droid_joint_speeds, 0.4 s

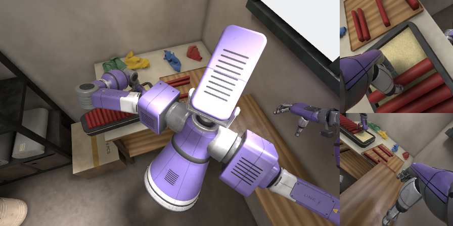R joints 69 93 -15 124 125 -79 -24, 331 -270 372, 0 0 -100, 47 88 0, 96, tips 15 -12 123, 21 106 124, 4 106 125, -13 107 122. L joints 108 123 -112 119 84 -58 -30, 160 496 79, -43 21 -88, -79 38 48, 11, tips 15 -29 125, 15 -66 126, 7 -45 63, -10 -43 56. Torso joints 454. Base. Camera -229 -63 1006, 41 30 -86, 60 -80 0

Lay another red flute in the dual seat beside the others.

[0.00, 0.00, 0.00, 0.00, 0.00, 0.00, 0.00, 0.00, 0.000, 0.000, 0.000, 0.000, 0.000, 0.000, 0.000, 0.000, 0.000, 0.000, 0.000, 0.000, -0.01, 0.01, 0.03, 0.02, 0.01, -0.02, 0.00, 0.82, 0.000, 0.014, 0.001, 0.000, -0.012, 0.001, 0.000, 0.001, 0.005, 0.000, 0.000, 0.003, 0.000, 0.000, 0.000, 0.000]
